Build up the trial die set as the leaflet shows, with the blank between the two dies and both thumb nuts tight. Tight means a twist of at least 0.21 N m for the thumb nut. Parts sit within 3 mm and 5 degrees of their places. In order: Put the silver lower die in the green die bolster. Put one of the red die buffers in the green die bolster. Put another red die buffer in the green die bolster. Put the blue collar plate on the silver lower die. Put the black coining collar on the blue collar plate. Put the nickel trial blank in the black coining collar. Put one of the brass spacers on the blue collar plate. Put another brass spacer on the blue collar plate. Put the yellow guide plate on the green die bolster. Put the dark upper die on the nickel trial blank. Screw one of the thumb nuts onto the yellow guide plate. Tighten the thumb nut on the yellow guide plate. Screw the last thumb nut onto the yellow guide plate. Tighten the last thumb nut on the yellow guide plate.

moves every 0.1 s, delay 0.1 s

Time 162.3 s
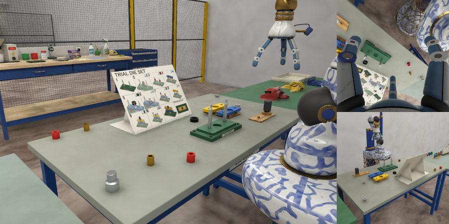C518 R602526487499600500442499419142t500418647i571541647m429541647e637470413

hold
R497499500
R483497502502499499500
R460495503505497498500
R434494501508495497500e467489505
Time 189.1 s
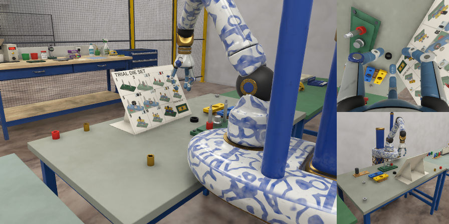C518 R517559538499600500436500577046t500469647i527516647m473515646e530465465

B533511489
B528509490
B522507492
B517505494
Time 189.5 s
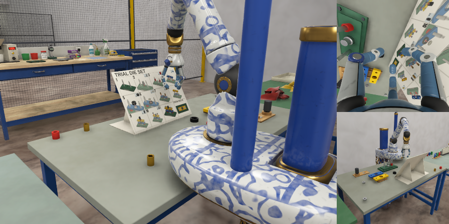C518 R508559546499600499439500579046t500469647i527516647m473515646e518465472

B511504497
hold
hold
hold
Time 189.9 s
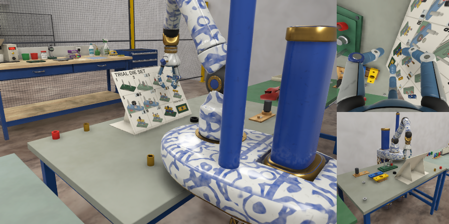C518 R504559549499600499439500580046t500469647i527516647m473515646e514465475

hold
hold
hold
hold
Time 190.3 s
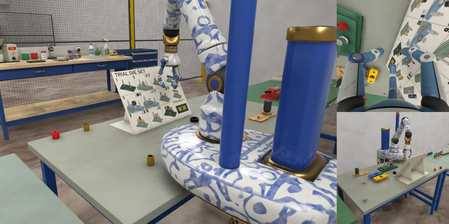C518 R504559549499600500439500580046t500469647i527516647m473515646e514465475

hold
R493502489t500497500i502501500m497502500
R485505477
R477507466501499501500i502501500
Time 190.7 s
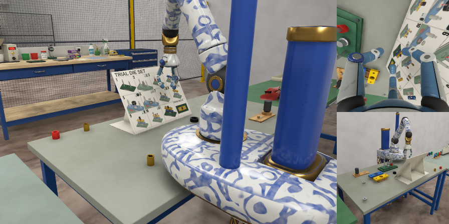C518 R502560546499600500440500580048t500468647i528516647m472516646e514464474

R470509461501498502500
R465510461500498502500
R463510463500499502500
R461511465501499502500
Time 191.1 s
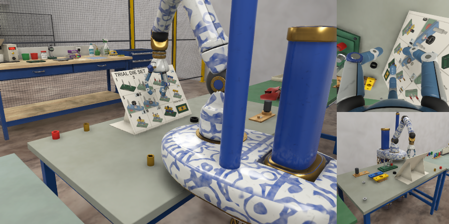C518 R488564529497600501438497578052t500466647i529517647m471517646e514460464

R459511466501498503500
R457511469501498503500
R455511472501498503500
R454512474500498503500e479508491
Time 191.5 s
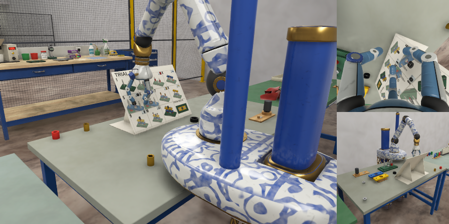C518 R470569515494600503436494577052t500466647i529517647m470517646e510460458

R453512477500498502500
R452512480501498502500
R451512482501499503500
R450512484501499504500
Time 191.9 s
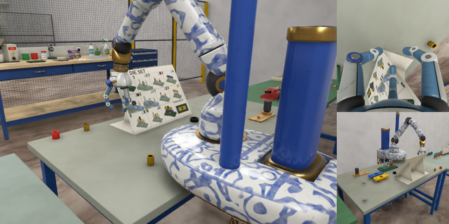C518 R448575505491600504434491575052t500466647i529517647m470517646e500464454

R449512487502498503500
R449512490502498503500
R448513493501498503500
R448513496501498503500
